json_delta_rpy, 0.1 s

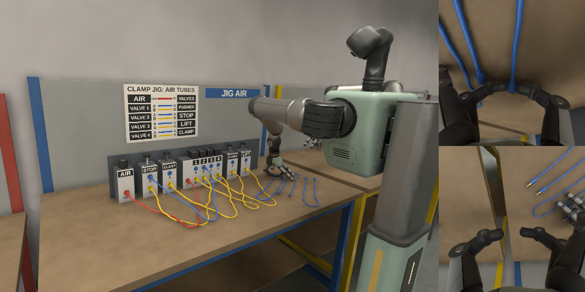R 471 -368 186, 9 -1 -100, 0 100 -1, 24, tips 0 -22 129, 23 103 128, 0 20 130, -23 103 129. L 570 -126 1, 10 -25 -96, 83 55 -5, 10, tips 0 15 128, 23 -102 129, 0 -13 130, -23 -103 129. Base. Camera -400 934 527, 80 -55 -25, -55 -83 4

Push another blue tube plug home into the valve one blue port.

{"left": {"grip": 0.00, "thumb": {"thumb_x": 0.0, "thumb_y": -6.4, "thumb_z": -5.2}, "index": {"index_x": 0.0, "index_y": 1.1, "index_z": 1.1}, "middle": {"middle_x": 0.0, "middle_y": 9.4, "middle_z": -9.2}, "ring": {"ring_x": 0.0, "ring_y": 2.0, "ring_z": 2.0}}}
